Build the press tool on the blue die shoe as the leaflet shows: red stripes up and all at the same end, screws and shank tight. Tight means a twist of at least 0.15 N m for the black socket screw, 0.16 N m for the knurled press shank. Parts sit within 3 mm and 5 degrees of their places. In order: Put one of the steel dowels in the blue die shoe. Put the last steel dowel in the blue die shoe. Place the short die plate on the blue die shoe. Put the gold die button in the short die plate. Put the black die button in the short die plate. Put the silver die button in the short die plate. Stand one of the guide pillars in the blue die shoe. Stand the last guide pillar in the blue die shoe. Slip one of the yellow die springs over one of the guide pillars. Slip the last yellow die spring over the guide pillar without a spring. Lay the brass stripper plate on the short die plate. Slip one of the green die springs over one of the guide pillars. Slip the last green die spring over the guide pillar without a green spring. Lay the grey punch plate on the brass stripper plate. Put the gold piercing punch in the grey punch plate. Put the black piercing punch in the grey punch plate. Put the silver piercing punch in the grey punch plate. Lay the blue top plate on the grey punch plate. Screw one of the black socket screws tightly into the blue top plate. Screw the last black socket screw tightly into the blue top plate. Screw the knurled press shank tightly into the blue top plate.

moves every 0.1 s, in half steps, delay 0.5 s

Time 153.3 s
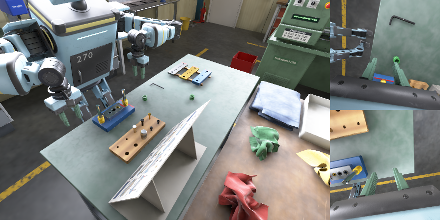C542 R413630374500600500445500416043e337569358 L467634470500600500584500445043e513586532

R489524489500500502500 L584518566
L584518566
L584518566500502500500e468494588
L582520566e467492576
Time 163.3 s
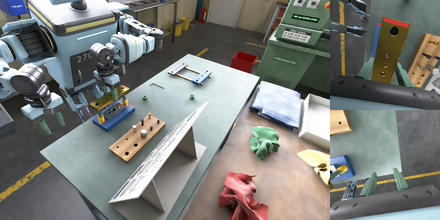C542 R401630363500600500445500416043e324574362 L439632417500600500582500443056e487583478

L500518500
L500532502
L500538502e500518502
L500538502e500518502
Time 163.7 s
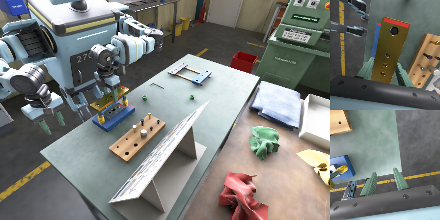C542 R401630363500600500445500416043e324574362 L439633417500600500582500443056e487584478

L500532500e500516502
L500524500e498512500
L500514500e498506500
L498504502e500502500
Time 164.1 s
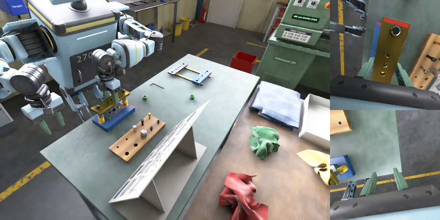C542 R401630363500600500445500416043e324574362 L439640417500600500582500443056e487586478

hold
hold
hold
hold
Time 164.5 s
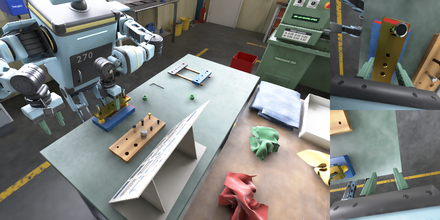C542 R401630363500600500445500416043e324574362 L440647417500600500583500443056e486590479

L500500500500500500514
hold
hold
hold
L500498500
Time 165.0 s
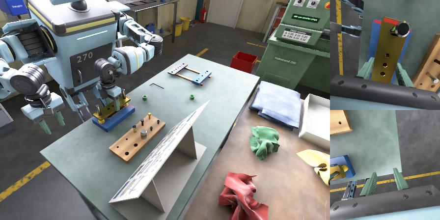C542 R401630363500600500445500416043e324574362 L439648417500600500583500444056e486591479

L500480500
L502456500
L506430502
L514416507e510450505
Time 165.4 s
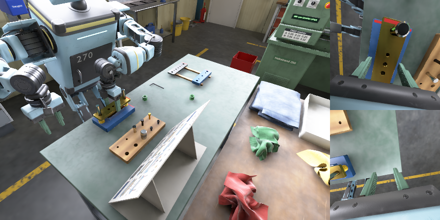C542 R401630363500600500445500416043e324574362 L439648417500600500583500444070e486591479

L535420516
L560436528
L582466535
L594492538
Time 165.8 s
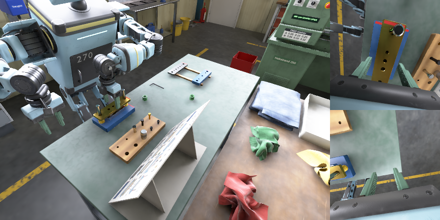C542 R401630363500600500445500416043e324574362 L440642417500600500582500443070e487589478

L596510540
L596516540
L596516540e540504569
L596516540e536502568
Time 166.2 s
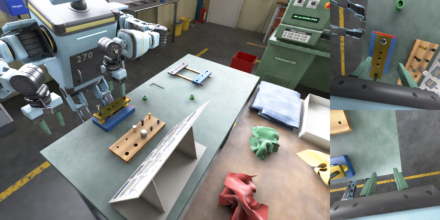C542 R401630363500600500445500416043e324574362 L452626423500600500583500444070e495579486

L597516543e530506568
L595516542e526508566
L596514540e520506561
L596518540e516508557
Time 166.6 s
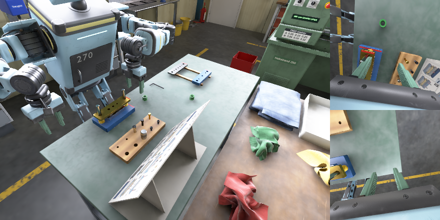C542 R401630363500600500445500416043e324574362 L470628430500600500582500443070e503582498

L596514540e513504553
L593518542e511506549
L596518540e509506545
L596518540e505506538
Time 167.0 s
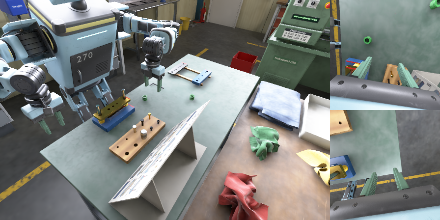C542 R401630363500600500445500416043e323574362 L491632440500600500582500443070e509582513

L596516540e504504532
L595516542e502504528
R500502500 L591526542e503510518
L588530538e501510512
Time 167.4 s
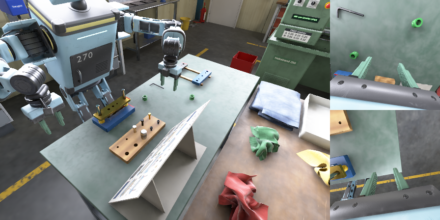C542 R401630363500600500445500416043e324574362 L512635449500600500582500443070e512584525

L564548526e498518506
L539554515
L516550507
L504536500
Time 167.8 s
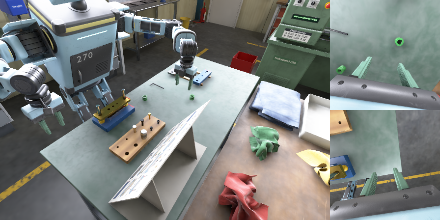C542 R401630363500600500445500416043e324574362 L533639458500600500582501443070e513585532

L502518498
hold
hold
hold
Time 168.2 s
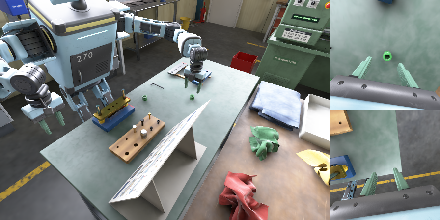C542 R401630363500600500445500416043e324574362 L545649463500600500583500444070e513589533

L502510498500500500476
L506520494
L506528494500500502500
L504530496
L500528500
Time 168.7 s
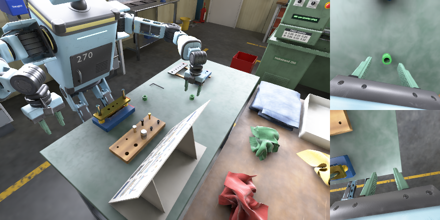C542 R401630363500600500445500416043e324574362 L545653463500600500582500443070e513591533

L498520500
L500510500
hold
hold
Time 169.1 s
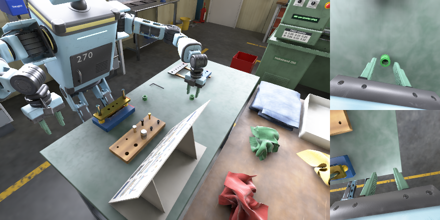C542 R401630363500600500445500416043e324574362 L546658462499600500583501444046e512593531

L500500500500500500460
L500500500500500500460
L500500500500500500464
hold
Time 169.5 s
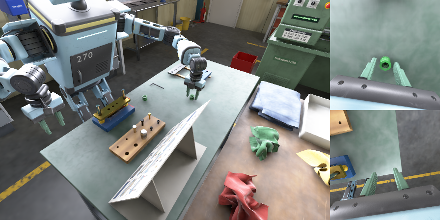C542 R401630363500600500445500416043e324574362 L546661462499600500582501443046e512595530

hold
hold
L496476500
L488452497
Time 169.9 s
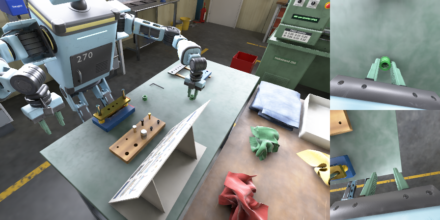C542 R401630363500600500445500416043e324574362 L546661462499600500582501443028e512595530

L465438488e505468510
L437440480
L417450477
L410464474
L406472472
L404472472
